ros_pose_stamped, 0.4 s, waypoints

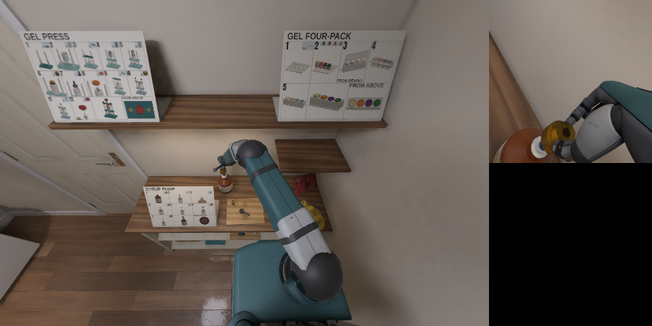R 671 300 1051, -2 3 -100, 93 38 -1, 14, tips 16 26 124, 15 67 125, 7 44 63. Base. Camera 16 171 1912, 63 -1 -78, -2 -100 0
pose: {position: {x: 0.6713, y: 0.2998, z: 1.0507}, orientation: {x: -0.558, y: -0.830, z: -0.004, w: 0.017}}
gripper: {position: 0.0143}
thumb: {thumb_x: 0.0155, thumb_y: 0.0263, thumb_z: 0.1244}
index: {index_x: 0.0147, index_y: 0.0669, index_z: 0.1251}
middle: {middle_x: 0.0067, middle_y: 0.0444, middle_z: 0.0631}
base: {forward: 0.0000, left: 0.0000, turn_left: 0.000}

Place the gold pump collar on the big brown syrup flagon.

pose: {position: {x: 0.6709, y: 0.2976, z: 1.0211}, orientation: {x: -0.560, y: -0.828, z: -0.005, w: 0.018}}
gripper: {position: 0.0002}
thumb: {thumb_x: 0.0165, thumb_y: 0.0430, thumb_z: 0.1203}
index: {index_x: 0.0171, index_y: 0.0514, index_z: 0.1206}
middle: {middle_x: 0.0067, middle_y: 0.0445, middle_z: 0.0632}
